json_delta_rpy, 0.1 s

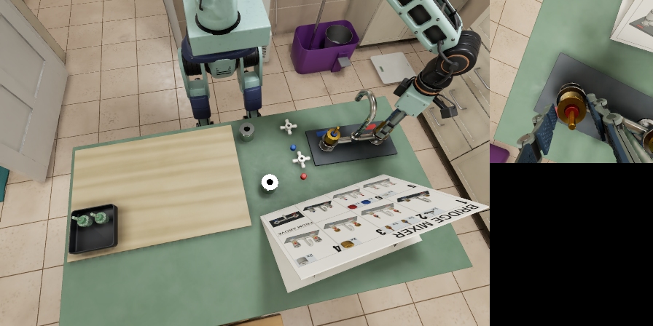R 487 447 970, 1 0 -100, 63 -78 0, 48. Base. Camera 804 -71 1639, -39 8 -92, 20 98 1

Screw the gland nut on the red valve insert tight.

{"arm": {"position": {"x": 0.0, "y": -0.1, "z": 0.6}, "rotation": {"roll": 0.0, "pitch": -0.1, "yaw": 13.1}}}
